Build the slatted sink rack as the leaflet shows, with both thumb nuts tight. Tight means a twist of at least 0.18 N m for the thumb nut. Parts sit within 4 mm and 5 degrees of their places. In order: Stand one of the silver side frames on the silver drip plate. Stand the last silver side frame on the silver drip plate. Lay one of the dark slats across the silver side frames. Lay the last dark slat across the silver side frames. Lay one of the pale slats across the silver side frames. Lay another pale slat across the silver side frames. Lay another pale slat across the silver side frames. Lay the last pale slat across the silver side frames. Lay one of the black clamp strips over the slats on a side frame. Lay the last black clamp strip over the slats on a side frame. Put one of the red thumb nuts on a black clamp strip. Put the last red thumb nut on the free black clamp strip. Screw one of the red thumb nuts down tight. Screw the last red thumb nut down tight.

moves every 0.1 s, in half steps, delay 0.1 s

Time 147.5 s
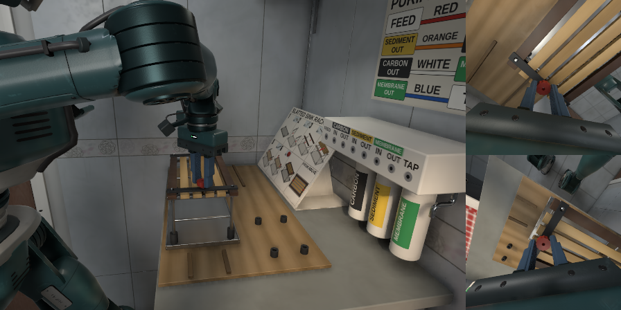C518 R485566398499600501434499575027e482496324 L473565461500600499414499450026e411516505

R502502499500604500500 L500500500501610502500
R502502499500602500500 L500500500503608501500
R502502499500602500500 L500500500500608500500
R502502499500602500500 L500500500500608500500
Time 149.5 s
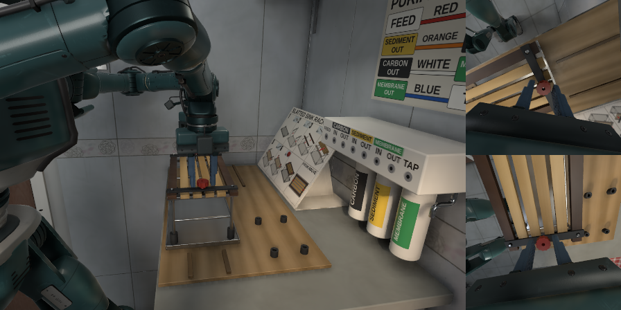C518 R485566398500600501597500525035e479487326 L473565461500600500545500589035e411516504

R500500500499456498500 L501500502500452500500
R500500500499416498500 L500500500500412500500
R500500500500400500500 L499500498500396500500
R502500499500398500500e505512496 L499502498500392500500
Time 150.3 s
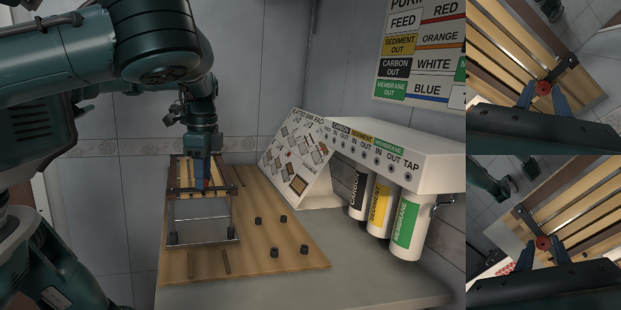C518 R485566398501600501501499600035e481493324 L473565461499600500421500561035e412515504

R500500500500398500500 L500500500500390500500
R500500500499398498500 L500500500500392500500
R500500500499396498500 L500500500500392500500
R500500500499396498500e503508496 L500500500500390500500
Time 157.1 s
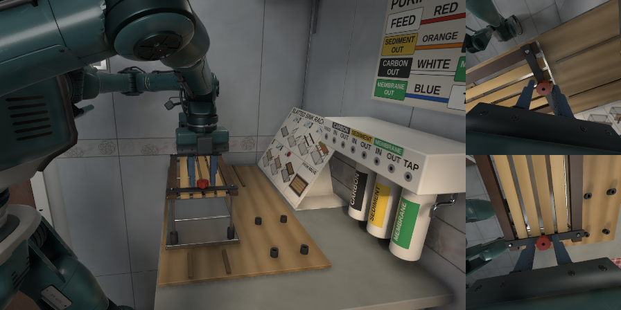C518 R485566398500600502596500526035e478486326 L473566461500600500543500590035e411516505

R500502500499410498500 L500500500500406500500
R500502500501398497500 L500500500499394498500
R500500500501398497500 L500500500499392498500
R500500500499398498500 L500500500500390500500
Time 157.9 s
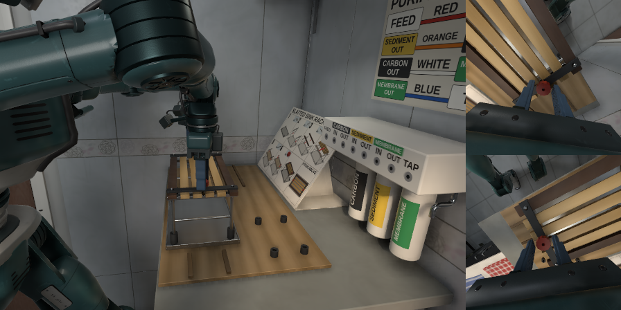C518 R485566398500600502485498599035e481494323 L473566461500600500412500547035e411515504

R500500500499398498500 L500502500499392498500
R499500503501398497500 L500500500500392500500
R500500500501398497500 L500500500498392501500
R502500499499396498500 L500500500497390499500
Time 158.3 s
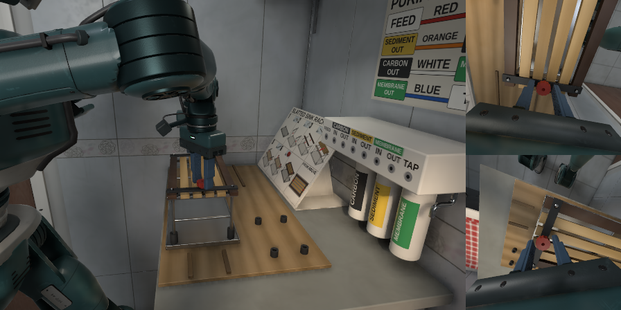C518 R485566398500600502426498567035e482496323 L473566461500600500403500477035e411515505

R500500500499396498500 L500500500499390498500
R498500501500396500500 L500500500500392500500
R500500500502398499500 L500500500500392500500
R500500500501398497500 L500500500500392500500
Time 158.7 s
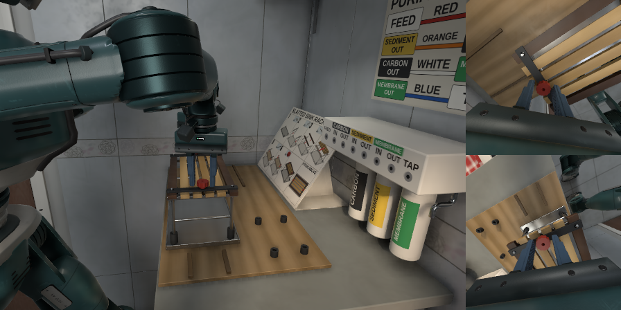C518 R485566398499600502400499494035e482499323 L473566461500600500452500412035e411516504

R500500500499398498500e500504500 L500500500500392500500
R500500500499396498500 L500500500499392498500
R500500500501396497500 L500500500499392498500
R500500500501398497500 L500500500497392499500e496492502
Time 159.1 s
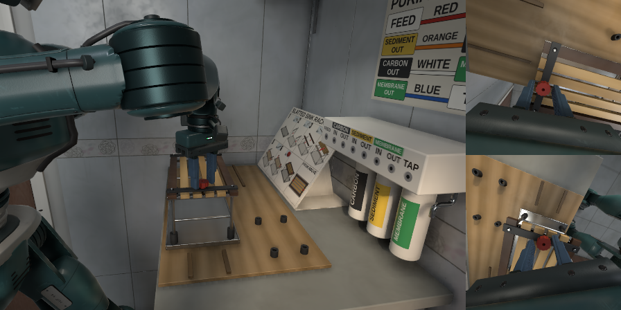C518 R485566398499600502434501425035e483501322 L473566461500600500532500405035e411517504

R500500500499398498500 L500500500497392499500
R500500500499396498500 L500500500500392500500
R500500500499412498500 L500500500500392500500
R500500500500454500500 L500500500499392498500
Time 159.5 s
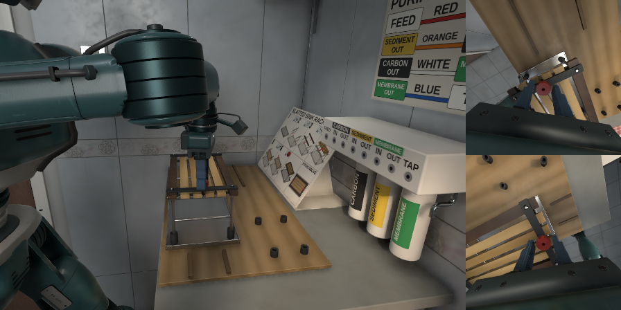C518 R485566398499600502515502401035e483503322 L473566461500600500595500469035e411516504

L500500500499408498500
L500500500500450500500
hold
hold
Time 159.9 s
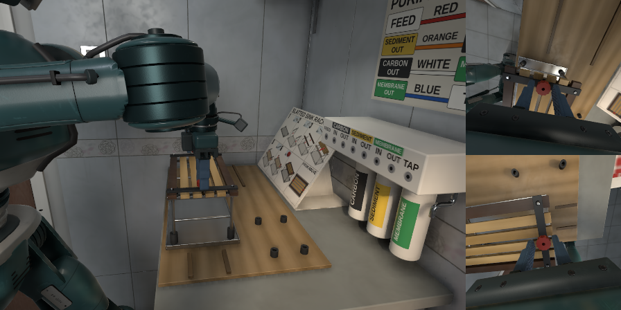C518 R485566398499600502527502404035e483504322 L473566461500600500598500522035e411516504

R500500500500500500465 L500500500500502500465
hold
hold
hold
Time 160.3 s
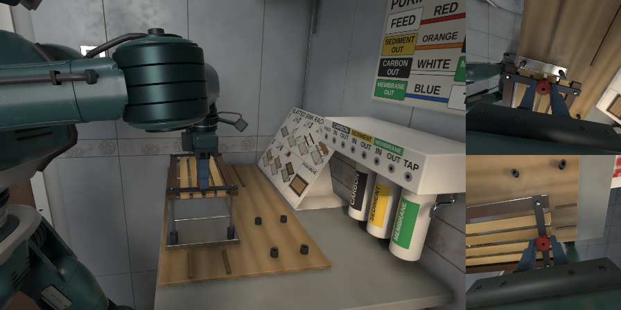C518 R485566398499600502527502404028e483504322 L473566461500600500598500521026e411516504

R500500500500502500500 L500500500500502500500
R500500500500536500500 L500500500500536500500
R500500500500578500500 L500500500500582500500
R500502500501598502500e498486501 L500500500501604502500
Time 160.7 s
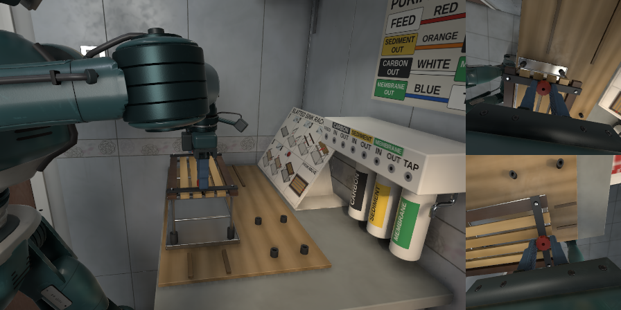C518 R485566398499600502507502400027e483503322 L473566461500600500600500501026e411516504

R500502500499602503500 L500500500501608502500
R500502500499602503500 L501500502501608502500e502496499
R500502500499604503500 L501500502501608502500
R500502500499604503500 L500500500503608501500
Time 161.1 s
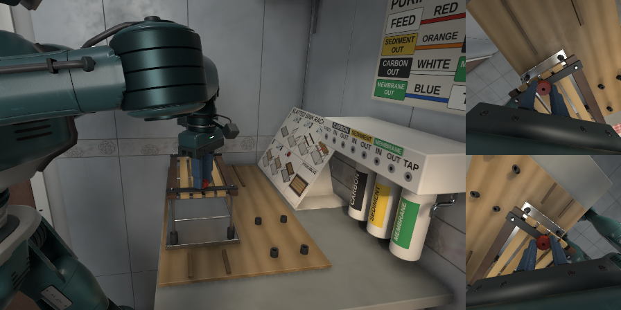C518 R485566398499600502443502418027e483500322 L473566461500600500576500435026e411516504

R500502500499604503500 L500500500503608501500
R500502500499604503500 L501500502501610502500
R500502500499602503500 L501500502501610502500
R500502500499602503500 L500500500500608500500e502496499
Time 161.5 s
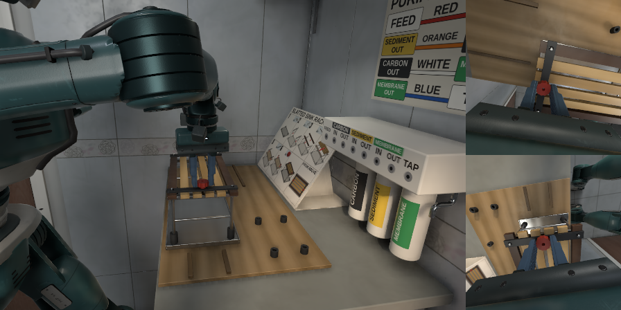C518 R485566398500600502400500492027e482498323 L473566461500600500493500400025e411517504

R500502500500604504500 L500500500502608499500
R499502498500604504500 L500500500503610501500
R500502500499604503500 L501500502503610501500
R500502500499604503500 L501500502500608500500
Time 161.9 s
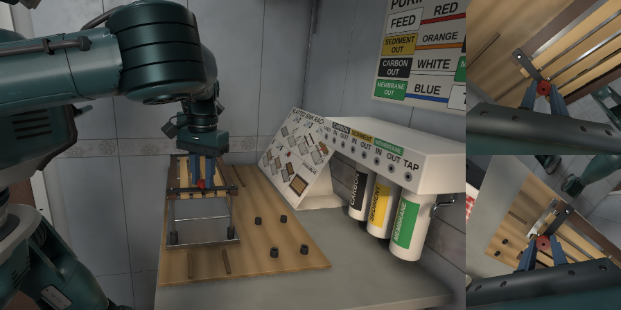C518 R485566398499600502424498565027e482496324 L473566461500600500421500438025e411516504

R500502500499604503500 L501500502500608500500
R500502500501604502500 L500500500503608501500e501492502
R500502500501602502500e495482503 L500500500503608501500
R500502500500602504500 L500500500502608499500
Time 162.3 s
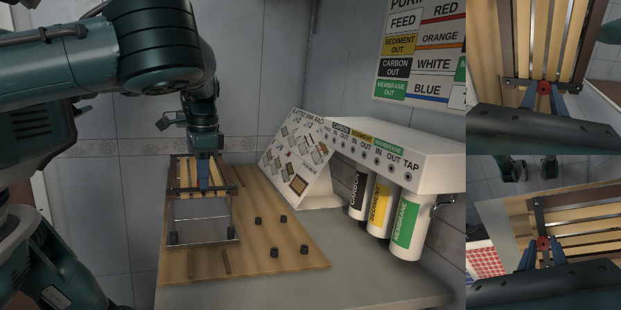C518 R485566398499600502493498600027e481493324 L473566461500600500401500516025e411515505

R498502501499604503500 L501502502500610500500
R500502500499604503500 L500502500501610502500
R500502500499602503500 L500502500503608501500
R500502500499602503500 L500502500503608501500
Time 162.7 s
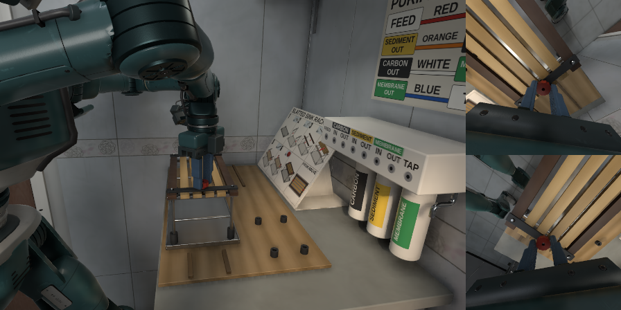C518 R485566398499600502566499575027e480489325 L473566461501600500445501584025e411516505

R500502500499600503500 L501502502503608501500
R500502500499568503500 L501502502503610501500
R500502500499528503500 L501502502503606501500
L501502502502570499500
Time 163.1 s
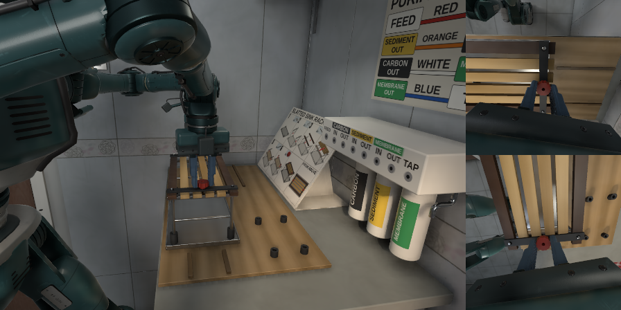C518 R485566398499600503596500527027e479486326 L473566461500600499515501599025e411516505

L501502502502528499500
hold
hold
R500502500500498500515 L501500502502500499515
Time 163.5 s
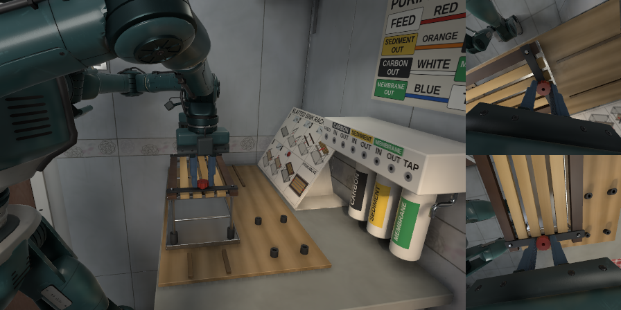C518 R485566398499600503597500524027e479486326 L473566461500600499545501589025e411516504

R500502500498498501508 L501500502502500499510
hold
L500500500
R498500501502496499500 L499500498500496500500
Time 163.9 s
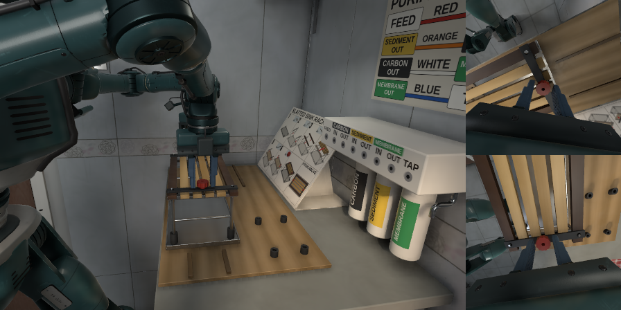C518 R485566398499600502597501525035e479486326 L473566461500600500545500589035e411516504

R500500500502464499500 L500500500500462500500
R500500500500424500500 L500500500500418500500
R500500500499402498500 L500500500500396500500e501492502
R502500499501396497500e505514496 L500500500500392500500
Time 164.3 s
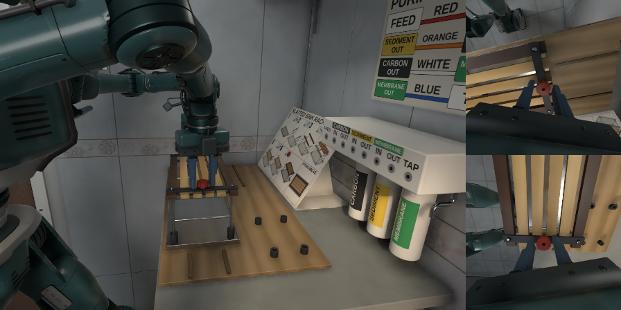C518 R485567398498600502580500559035e480489325 L473566461500600500506500600035e411516504

R500500500501396497500 L500500500500392500500
R500500500501396497500 L500502500500392500500
R500500500501396497500 L500502500500392500500
R500500500501396497500 L500500500499392498500
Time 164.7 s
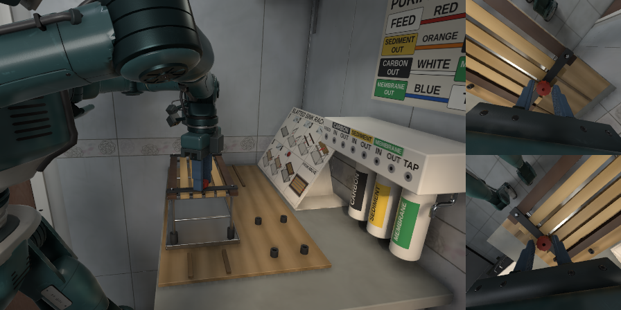C518 R485566398499600502514498599035e481493324 L473566461499600500431499572035e412516504

R500500500501396497500 L500498500499392498500
R500500500501396497500 L500500500498390501500
R501500502501396497500 L499500498498390501500
R501500502501396497500 L499500498500392500500
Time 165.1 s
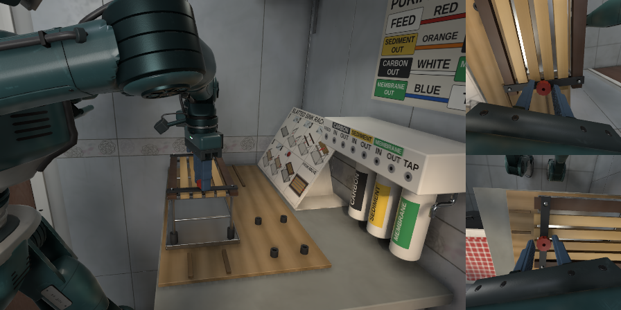C518 R485566398500600503439498579035e482496323 L473566461499600499400499497035e411516504

R500500500499396498500 L500500500500392500500
R500500500501396497500e501504497 L500500500498392501500
R500500500501396497500 L500500500498392501500
R500500500501396497500 L500500500500392500500
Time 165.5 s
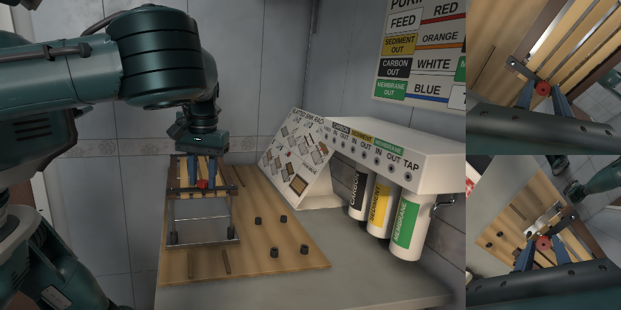C518 R485566398500600503401499512035e482498322 L473566461499600499434499425035e411517504

R500500500501398497500 L500500500500392500500e500496500
R500500500501398497500 L500500500500392500500
R500500500499396498500 L500500500500392500500
R500500500499396498500 L500502500498392501500
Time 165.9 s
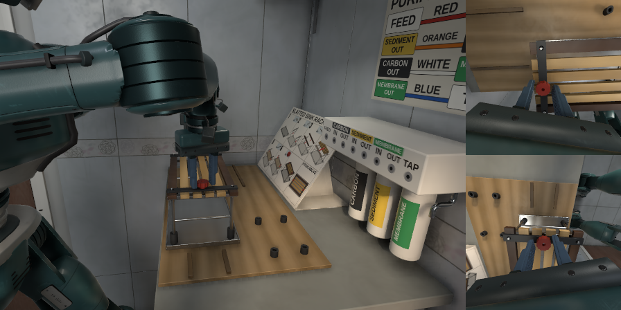C518 R485566398499600503422502438035e483501322 L473566461500600499511499401035e411516505

R500500500501396497500 L500500500497392499500
R500500500501396497500 L500500500499390498500
R500500500501396497500 L500500500500390500500e502496499
R500500500501400497500 L500500500500392500500
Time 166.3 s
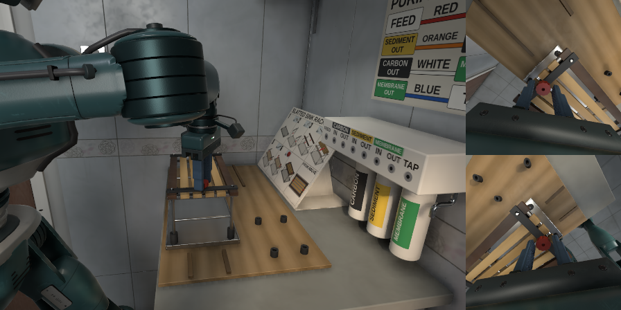C518 R485566398499600503480503402035e483503322 L473566461501600499574499433035e410517505

R500500500501432497500 L502500499500392500500
R500500500499474498500 L500500500498394501500
L501500502500428500500
R500500500500500500500 L501500502500472500500
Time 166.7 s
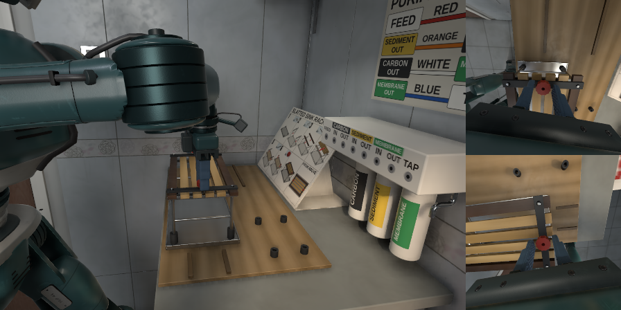C518 R485566398499600503530503405035e483504322 L473566461500600499600500509035e411516504

hold
hold
R500500500500500500465 L500500500500502500465
hold
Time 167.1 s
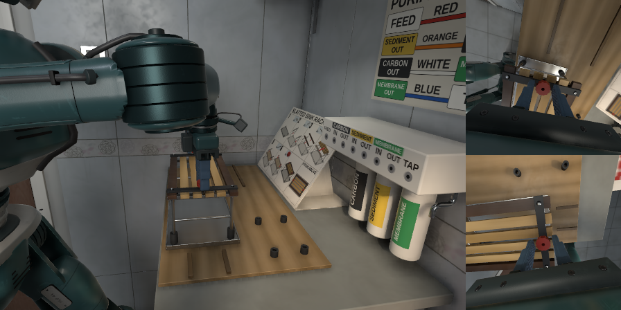C518 R485566398499600503530503405034e483504322 L473566461500600499598500521035e411517504

hold
L500500500
R500500500500504500500 L500500500500502500500
R500500500499536503500 L500500500500536500500
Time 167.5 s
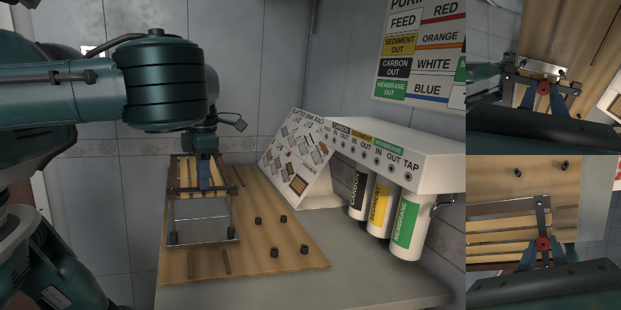C518 R485566398499600503529503404027e483504322 L473566461500600499598500520026e411517504

R500502500499576503500 L500500500502578499500
R500502500499598503500e498488501 L500500500502600499500e500492500
R500502500499604503500 L500500500502604499500
R500502500500604504500 L501500502500604500500
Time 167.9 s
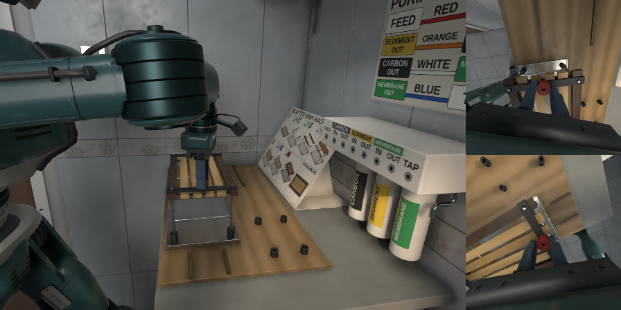C518 R485566398499600503472503404027e483502322 L473566461501600500593499463026e410516505

R500502500500604504500 L502500499501606502500
R500502500499604503500 L502500499503606501500
R500502500499604503500 L500500500502604499500
R500502500500604504500 L501500502502604499500
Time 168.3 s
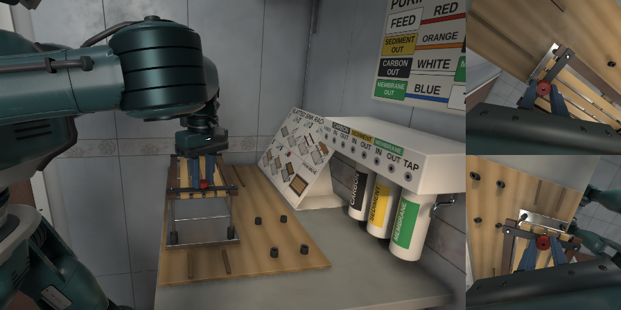C518 R485566398500600504412501453027e483500322 L473566461501600499537499407026e411516505

R500502500500604504500e497486504 L501500502502606499500
R500502500500604504500 L503500501502606499500
R500502500500604504500 L501500502502604499500e504496498
R500502500500604504500 L500500500502604499500
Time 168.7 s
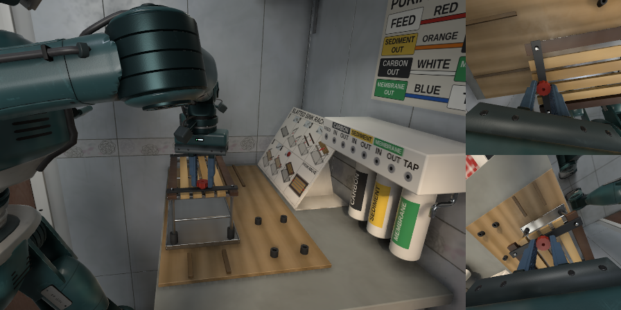C518 R485566398500600504405499530027e482497322 L473566461500600498460499409026e411516505

R500502500500604504500 L500500500504606498500
R500502500500604504500 L500500500504606498500
R500502500500604504500 L502500499502606499500
R501502502500604504500 L503500501502604499500
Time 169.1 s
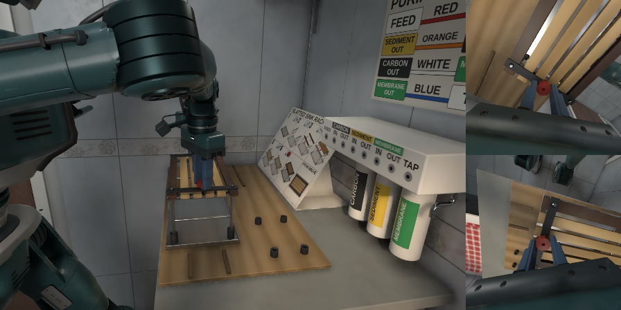C518 R485566398500600503454497589027e481495323 L473566461500600499406500465026e411516505

R501502502502604504500 L500500500502604499500e500496500
R500502500501604502500 L500500500502594499500
R500502500501604502500 L500500500500580500500
R500502500500602504500 L500500500500572500500
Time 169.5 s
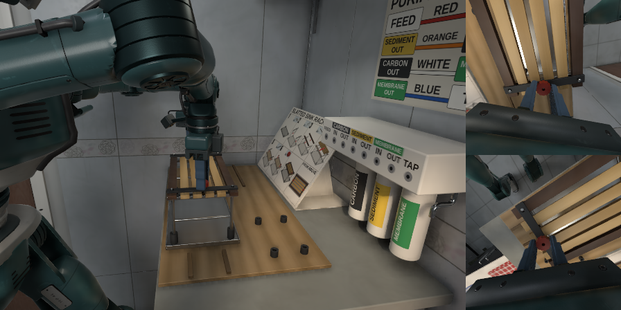C518 R485566398500600503532497595027e481491324 L473566461500600500407500537026e411516505

R500502500500604504500e492478506 L500500500502570499500
R500502500499604503500 L500500500502570499500
R500502500499600503500 L500500500500570500500e502496499
R500502500499568503500 L500500500500570500500
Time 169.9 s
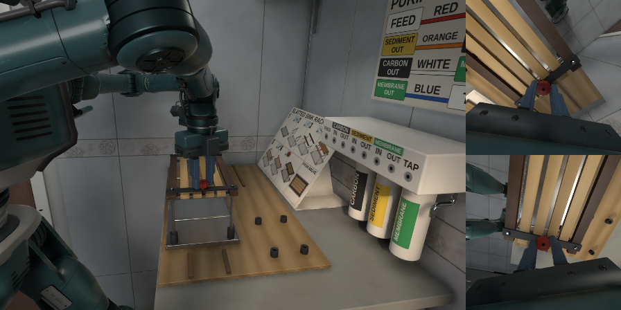C518 R485566398500600503585499553027e479488325 L473566461501600499434501575026e411517505

R500502500499526503500 L500500500502568499500
L500500500502548499500
R500502500500500500500
hold
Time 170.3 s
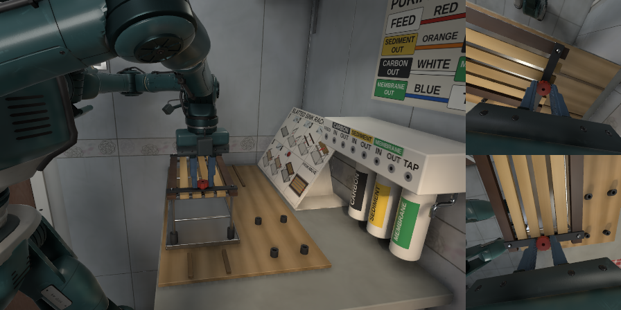C518 R485566398499600503597500525026e479486326 L473566461501600499474501596026e411516505

L500500500501504502500
hold
R500502500500500500514
R500502500500500500509
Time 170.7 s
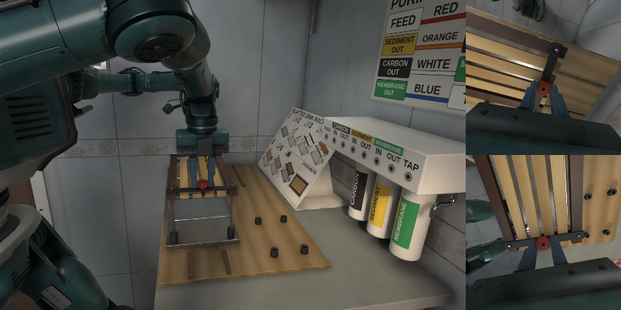C518 R485566398500600503597500525026e479486326 L473566461500600499475501597026e411516505

hold
hold
R500500500500496500500
R500500500500462500500
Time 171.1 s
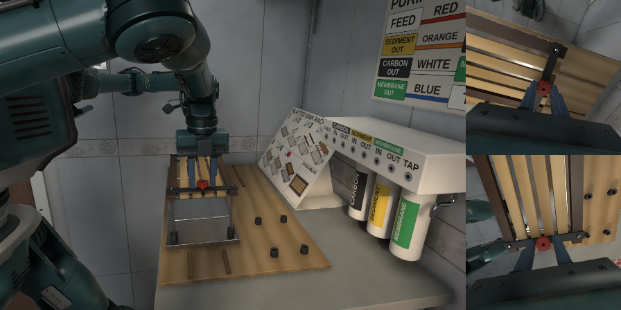C518 R485567398500600503597500525035e479486326 L473566461500600499475501597026e411516505

R500498500500420500500
R502498499501400497500
R502500499501396497500
R500502500501396497500
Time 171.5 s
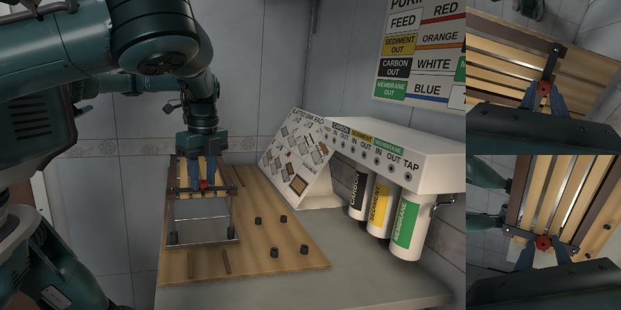C518 R485567398499600503558498581035e480490324 L473566461500600499475501597026e411516505

R500500500500396496500
R500500500500394496500
R500500500499394498500
R500500500499394498500
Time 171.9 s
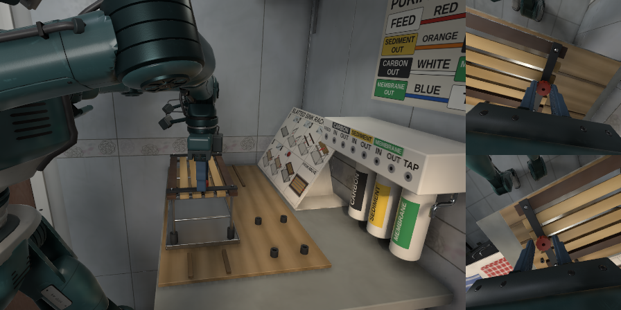C518 R485567398500600503492497600035e481493324 L473566461500600499475501597026e411516505

R500500500501394497500
R500500500501394497500
R500500500501394497500
R500500500501396497500
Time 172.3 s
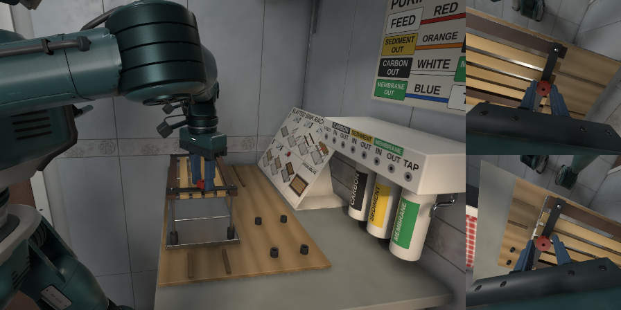C518 R485567398500600502422498563035e482497323 L473566461500600499475501597026e411516505

R500500500501396497500e501506502
R500500500500394496500
R500500500500394496500
R500500500499394498500
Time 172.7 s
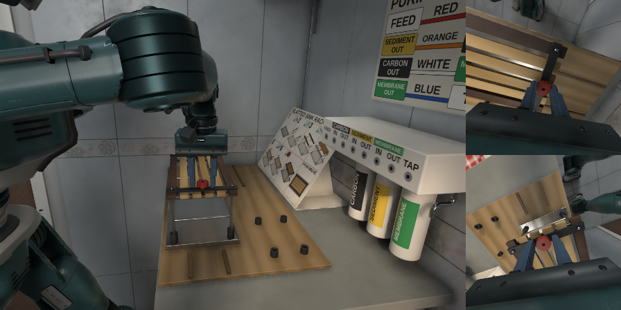C518 R485567398500600503403501478035e482499322 L473566461500600499475501597026e411516505

R500500500499394498500
R500500500501394497500
R500500500501396497500
R500500500498396496500
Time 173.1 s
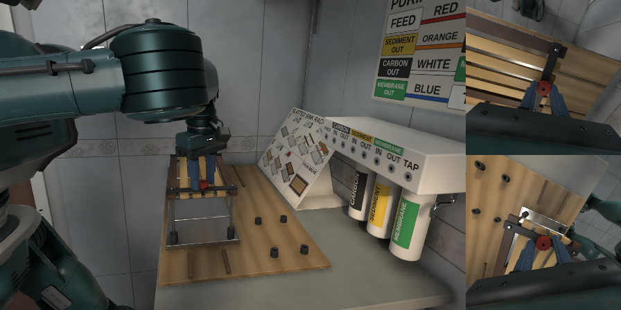C518 R485567398500600504448503414035e483502322 L473566461500600499475501597026e411516505

R500500500498394496500
R500500500501394497500e501504502
R500500500501398497500
R500500500499432498500
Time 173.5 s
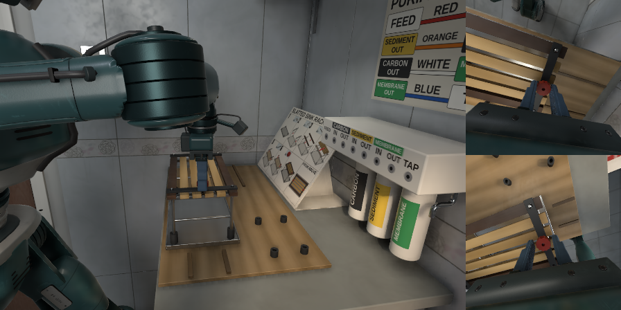C518 R485567398500600504525503403035e483503321 L473566461500600499475501597026e411516505

R500500500500472500500
hold
hold
R500500500500502500465
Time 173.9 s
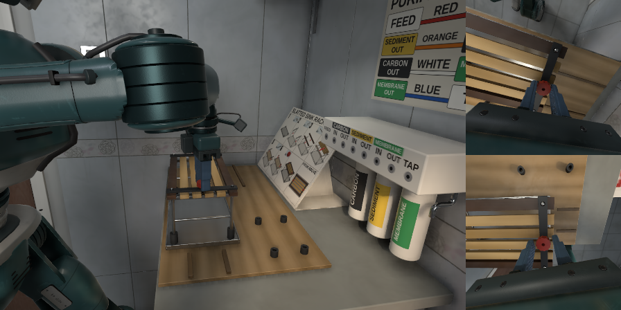C518 R485567398499600504537504407035e483504321 L473566461500600499475501597026e411516505

hold
hold
hold
R500500500500502500500
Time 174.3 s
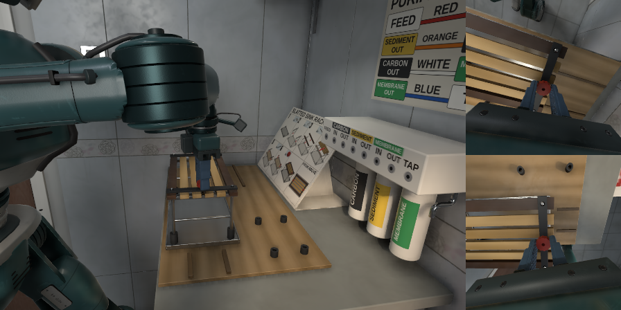C518 R485567398499600504536504407026e483504321 L473566461500600499475501597026e411516505

R500500500500534500500
R500500500499576503500
R500500500500598504500
R500500500500602504500
